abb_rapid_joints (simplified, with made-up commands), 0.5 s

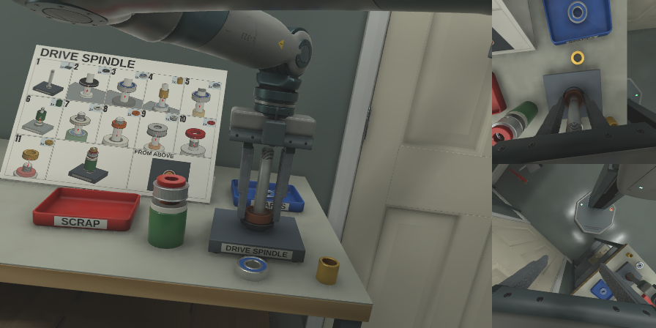R joints -9 145 31 133 -39 64 -129, 372 -239 1244, 0 0 -100, 0 100 0, 128. L joints 85 39 -96 116 -98 83 44, 529 165 935, 0 0 -100, -55 -83 0, 46. Torso joints 760. Base. Camera 79 562 1173, 76 -60 -26, -59 -80 13
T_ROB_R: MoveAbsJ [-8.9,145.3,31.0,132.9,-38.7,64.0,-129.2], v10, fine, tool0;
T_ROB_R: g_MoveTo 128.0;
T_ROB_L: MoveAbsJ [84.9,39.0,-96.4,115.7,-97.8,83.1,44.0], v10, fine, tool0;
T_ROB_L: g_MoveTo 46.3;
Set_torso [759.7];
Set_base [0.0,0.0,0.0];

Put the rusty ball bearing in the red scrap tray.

T_ROB_L: MoveAbsJ [88.2,39.2,-94.2,116.4,-93.5,85.9,44.1], v30, fine, tool0;
T_ROB_L: g_MoveTo 36.2;
